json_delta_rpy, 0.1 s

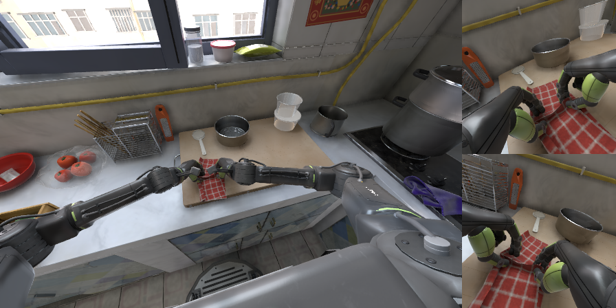R 479 -64 41, 11 36 -93, 99 -12 7, 0, tips 16 46 119, 23 60 124, 6 59 122, -10 40 62, -21 40 56. L 492 8 42, -1 -37 -93, -97 21 -8, 15, tips 15 -33 123, 23 -63 125, 6 -64 124, -10 -40 66, -22 -39 59. Base. Head -15 48. Camera 99 -21 606, 65 -17 -74, -26 -97 0

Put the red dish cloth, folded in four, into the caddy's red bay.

{"right": {"position": {"x": -1.0, "y": -0.1, "z": 0.1}, "thumb": {"thumb_x": 0.1, "thumb_y": 1.5, "thumb_z": 0.3}, "index": {"index_x": -0.7, "index_y": -1.3, "index_z": 0.6}, "middle": {"middle_x": 0.4, "middle_y": -1.3, "middle_z": 0.4}, "ring": {"ring_x": 0.0, "ring_y": -0.1, "ring_z": -1.3}}, "left": {"position": {"x": -0.7, "y": 0.4, "z": -0.1}, "grip": 0.00, "thumb": {"thumb_x": 1.2, "thumb_y": -8.7, "thumb_z": -4.4}, "index": {"index_x": -0.6, "index_y": 4.2, "index_z": -2.0}, "middle": {"middle_x": -0.4, "middle_y": 3.8, "middle_z": -2.3}}}
